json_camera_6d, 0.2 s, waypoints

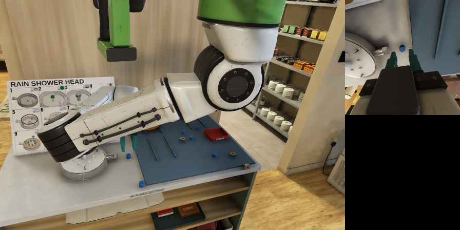R -179 130 917, -7 88 47, 94 -10 33, 34. Base. Camera 1463, 7 -88 -47
{"arm": {"position": [-0.179, 0.130, 0.917], "rotation": [-0.334, -0.464, 0.820, 0.940, -0.096, 0.328], "gripper": 0.034}, "base": [0.000, 0.000, 0.000]}

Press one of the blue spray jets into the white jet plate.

{"arm": {"position": [-0.182, 0.145, 0.925], "rotation": [-0.333, -0.465, 0.820, 0.940, -0.097, 0.327], "gripper": 0.034}, "base": [0.000, 0.000, 0.000]}
